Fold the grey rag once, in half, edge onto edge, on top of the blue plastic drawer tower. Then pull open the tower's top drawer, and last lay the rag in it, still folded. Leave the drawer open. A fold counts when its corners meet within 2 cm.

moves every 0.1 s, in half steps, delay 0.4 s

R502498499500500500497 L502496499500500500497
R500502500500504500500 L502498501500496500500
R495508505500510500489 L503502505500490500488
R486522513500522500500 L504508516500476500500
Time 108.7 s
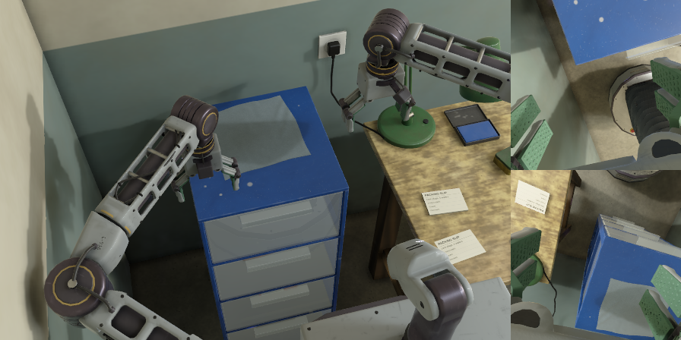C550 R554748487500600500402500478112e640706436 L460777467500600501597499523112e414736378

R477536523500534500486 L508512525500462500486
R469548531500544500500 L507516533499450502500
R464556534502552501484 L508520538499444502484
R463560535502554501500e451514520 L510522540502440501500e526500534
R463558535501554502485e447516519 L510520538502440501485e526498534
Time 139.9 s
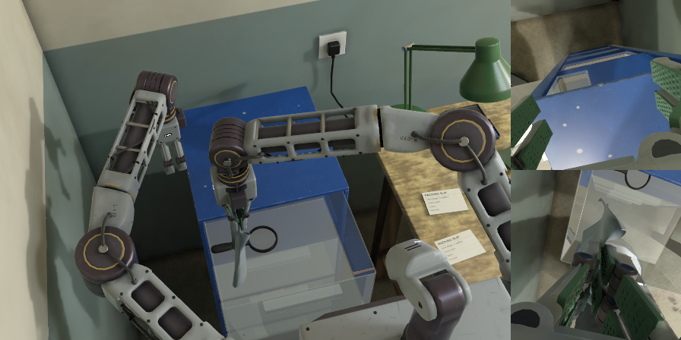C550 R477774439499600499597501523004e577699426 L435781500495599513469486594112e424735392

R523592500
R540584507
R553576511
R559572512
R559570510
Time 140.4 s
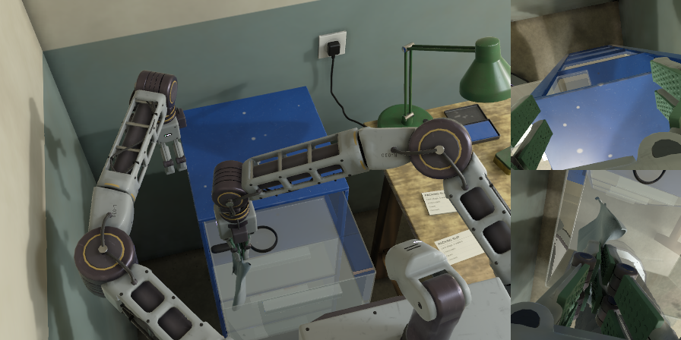C550 R478802438500600500597500522004e573707429 L435780499495599513469486594112e424735392

R559568512
R561566513
R561564513
R559560512
R557556512
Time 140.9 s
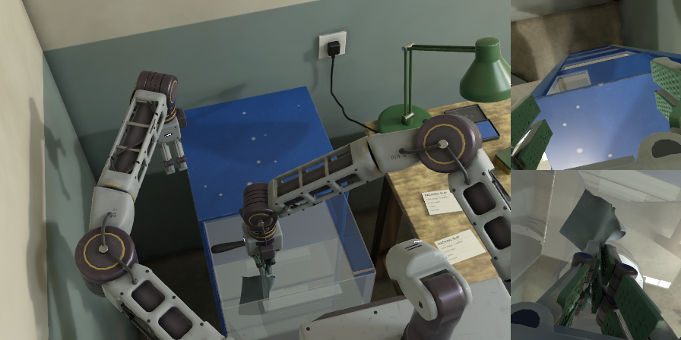C550 R492821441500600500597500522004e578710434 L435780500495599513469486594112e424735392

R557554512
R555550511
R555548511
R555546511e527530522
R553544511e543546533
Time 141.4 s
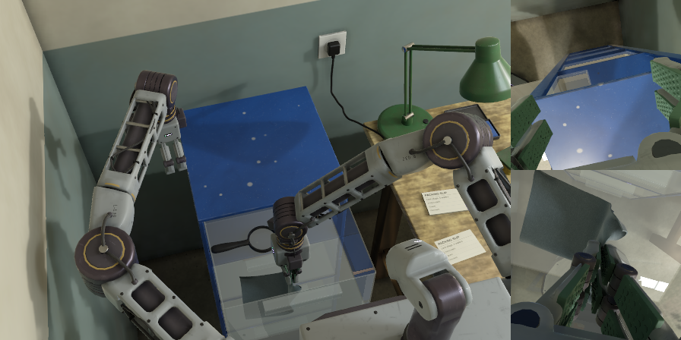C550 R507838445500600500597500523004e584714439 L435780500495599513469486594112e424735392

R553542511e554556536
R551540512e555556532
R539532509e544544522
R526518503e527532514
R513506499
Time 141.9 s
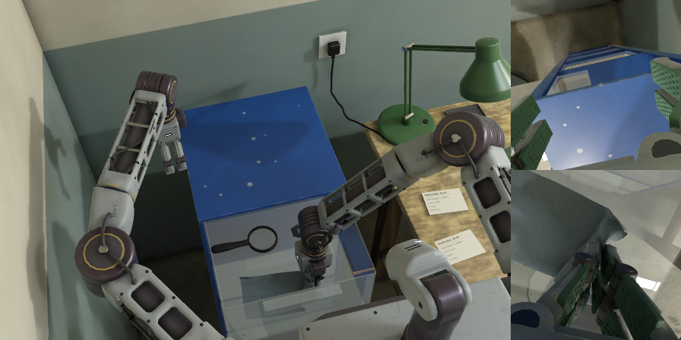C550 R523853448500600500597500523004e594723446 L435780500495599513469486594112e424735392

R504500499
hold
hold
R502498499
hold
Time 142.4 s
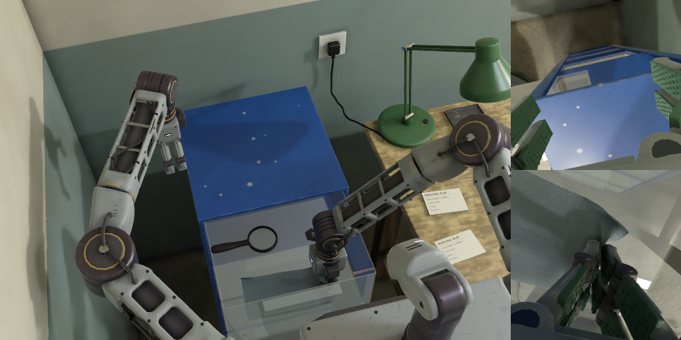C550 R529858450500600500597500523004e601730449 L435780499495599513469486594112e424735392

R502498499500500500520
hold
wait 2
R501490498e512506503
R501478498e523512506
R501458498500500500504e530500504
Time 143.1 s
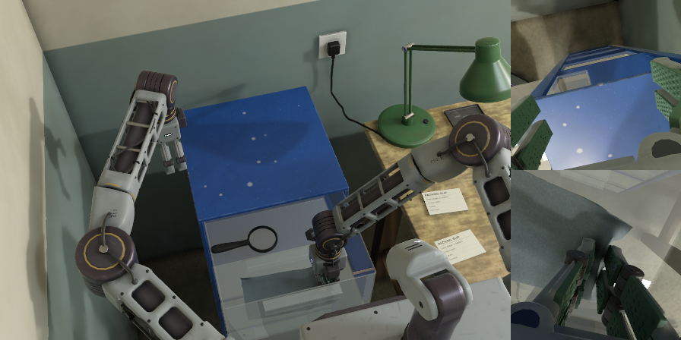C550 R529859450500600500597500523024e601730449 L435780500495599513469486594112e424735392

R496434499e525482499
R490414497500500500514e521466493
R482402497e513460489
R476396497500500500513e510458486
R472392496502500501500
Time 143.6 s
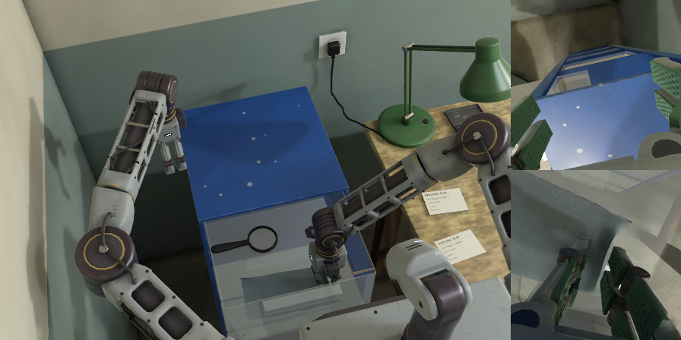C550 R529852450500600500597500523027e606728450 L435780500495599513469486594112e424735392

R469394498506500502521
R465396499512500503500
R460398501516500502531
R456400502522500504500
R455406504523500506531
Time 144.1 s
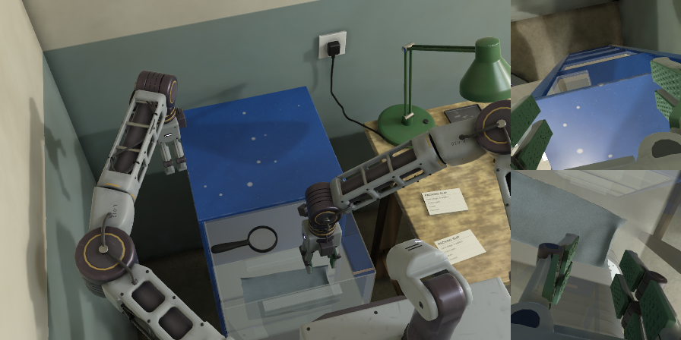C550 R522825449499600502597500522051e610715445 L435781499495599513469486594112e424735392

R457412505521500506500e476454468
R468428504518500503516
R479450500513498504500
R490474499
R498488499502500501500
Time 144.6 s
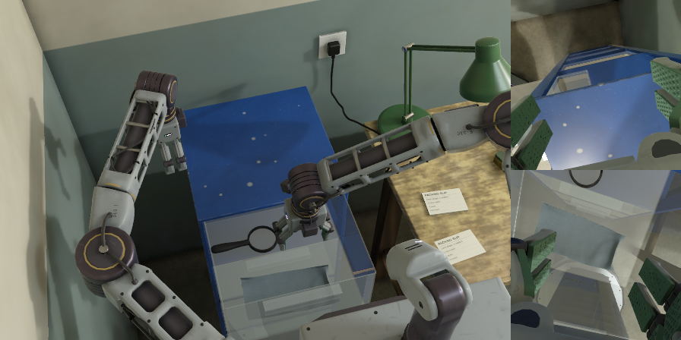C550 R510799450495598519597500522103e605701437 L435780499495599513469486594112e424735392

hold
R502498499
hold
R501500498502496501500
R498504499501490502500
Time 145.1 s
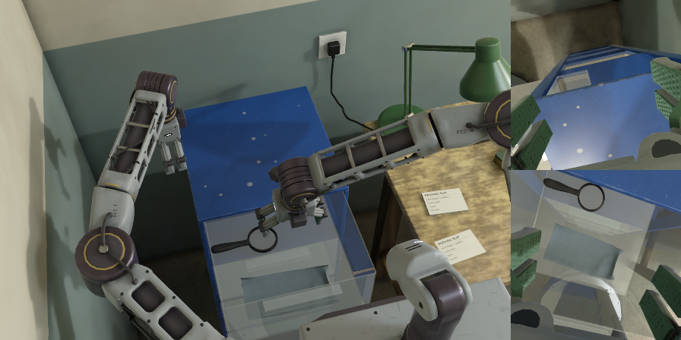C550 R506790451494596527597500523112e603697434 L435780500495599513469486594112e424735392

R492510500501478502490
R485518502505462504500
R478524504507450504482
R474530503507440506500
R472530503507436506488
R472532503509436507500
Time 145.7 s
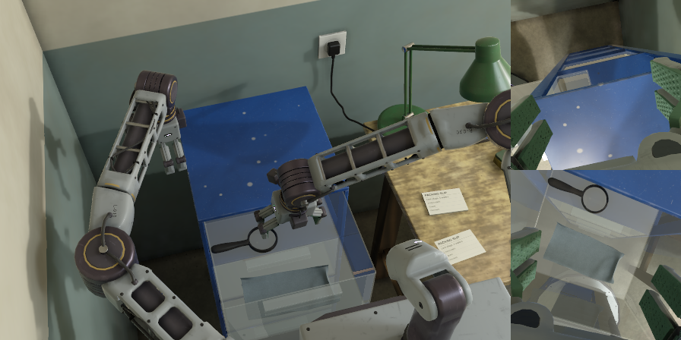C550 R504792451490596527594500535105e604699436 L435780499495599513469486594112e424735392

R472530503509438507488e508544525
R472530503507436506500e508548525
R472532503507438506488
R474534503509440507500
R472544505507442506491
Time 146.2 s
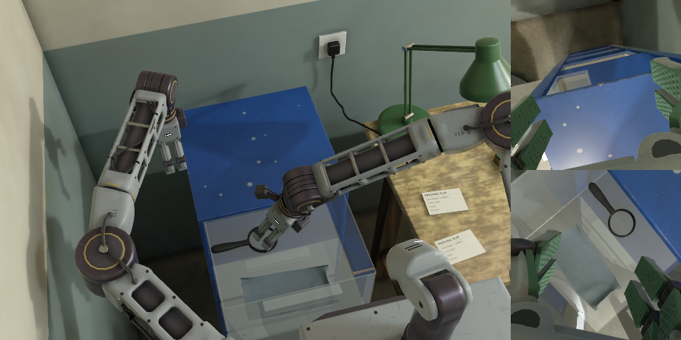C550 R496802453471593522560500580081e607710443 L435780500495599513469486594112e424735392

R467560505505450505500
R465574505505462505497
R467578507503478503500
R471578507501490502500
R474578505
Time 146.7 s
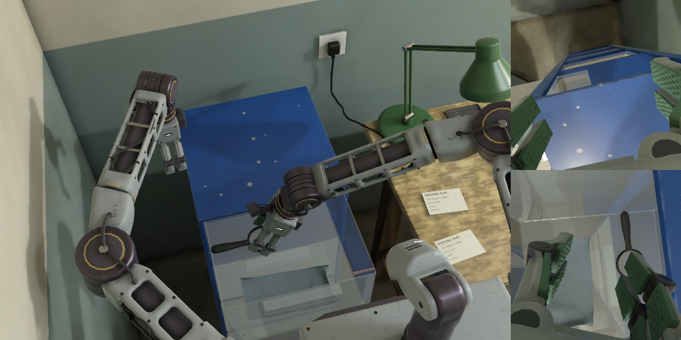C550 R488813454459591507508496600056e606727449 L435780499495599513469486594112e424735392

R476576506502502501497e455546496
R474572505502502501500
R478560504
R487542503
R495522503
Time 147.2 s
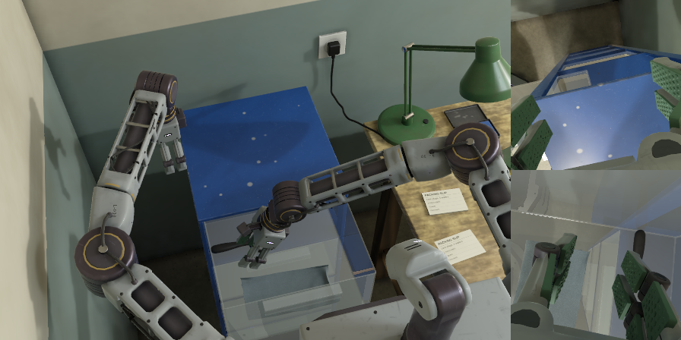C550 R479835456456590501493495600051e595742450 L435780499495599513469486594112e424735392

R500506500
hold
hold
R501496498
R503492497
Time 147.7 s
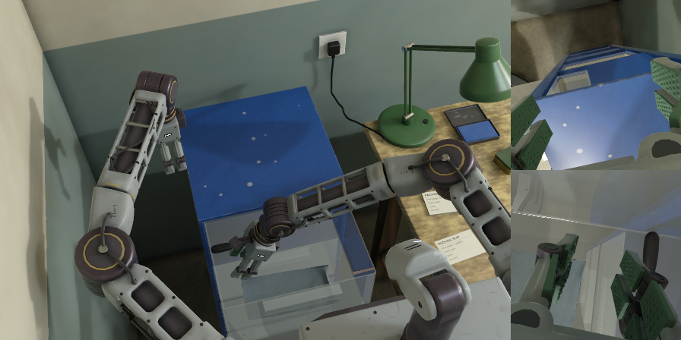C550 R475848457456590502493494600050e590749449 L435780500495599513469486594112e424735392

R508484494
R515466490502502501503
R524446482504502501500
R534428476506502500508
R545418473506502500500
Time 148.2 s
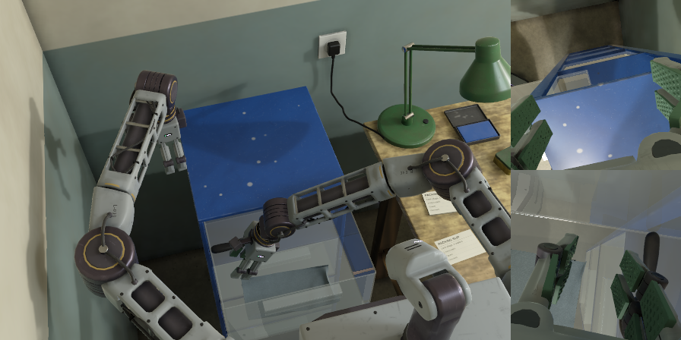C550 R475847457456590502493494600050e590749449 L435780500495599513469486594112e424735392

R554416471508504500516e549422495
R560420471508504500500e550424491
R566424471508504500525
R572426472508504500500
R572432474508506500523
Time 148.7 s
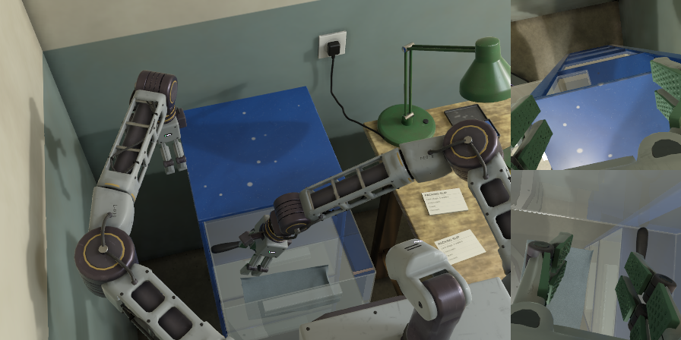C550 R485828451455589509496488599069e600730449 L435780499495599513469486594112e424735392

R565440476509504498500
R551452481509504498510
R535466487e529474485
R521480491
hold
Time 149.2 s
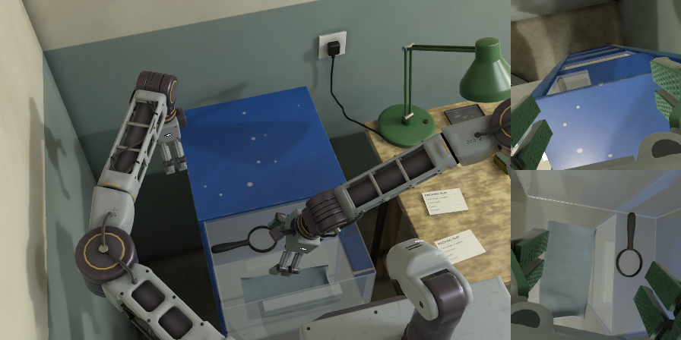C550 R502810444455587518501480598108e618714445 L435780499495599513469486594112e424735392

R502496499500500500500
hold
R502498499
hold
hold
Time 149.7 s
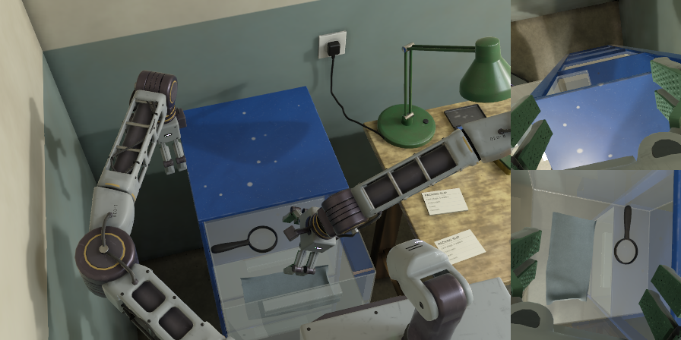C550 R507805443456587521502478597112e622710442 L435781500495599513469486594112e424735392

hold
hold
hold
hold
hold
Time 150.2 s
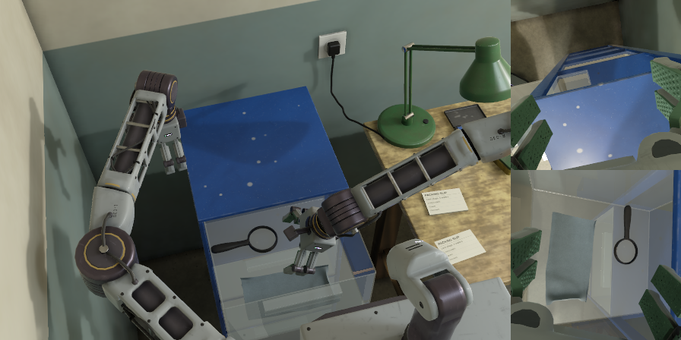C550 R507805443456587521502478597112e622710442 L435780500495599513469486594112e424735392

hold
hold
hold
hold
hold
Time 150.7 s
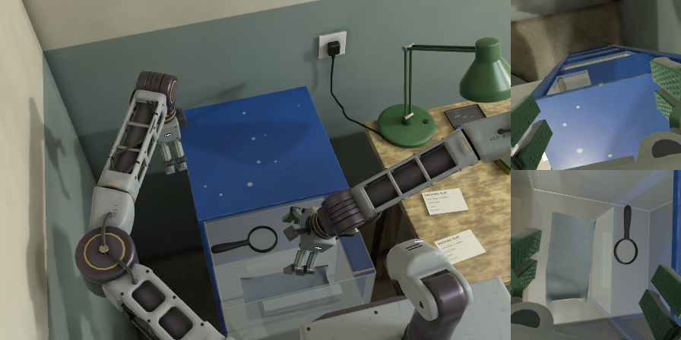C550 R507805443456587521502478597112e622710442 L435780500495599513469486594112e424735392

done
